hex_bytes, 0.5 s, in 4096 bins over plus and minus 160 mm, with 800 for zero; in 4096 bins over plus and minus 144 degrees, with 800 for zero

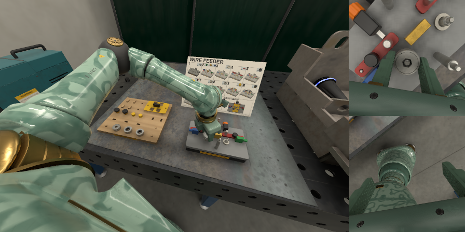R 306 161 15, 0 100 0, 82 0 -57, 110. L 145 412 308, 23 97 7, 31 -1 -95, 38. Base. Head 35 44. Camera 493, 0 70 72, 100 0 0

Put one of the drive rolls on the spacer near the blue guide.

8008008008008008000007E47FF871800800800BCB800800800800800
